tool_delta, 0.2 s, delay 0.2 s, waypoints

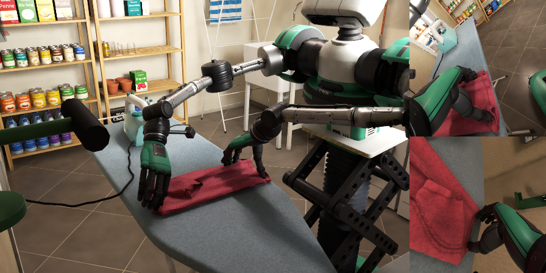R -145 491 792, -36 91 -21, 41 -5 -91, 61, tips 15 9 124, 21 85 126, 4 86 125, -12 86 121, -27 86 110. L 112 493 945, 0 100 2, 65 2 -76, 96, tips 16 9 122, 21 -104 124, 4 -105 125, -13 -106 122, -28 -102 103. Base. Camera 1388, -1 38 92, 100 2 0

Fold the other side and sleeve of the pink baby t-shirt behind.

R502499505500500500501t500499500i500500500m500499500r500500500l499503499 L499500503500500501499t500498501m500502500l500499499 B500500500
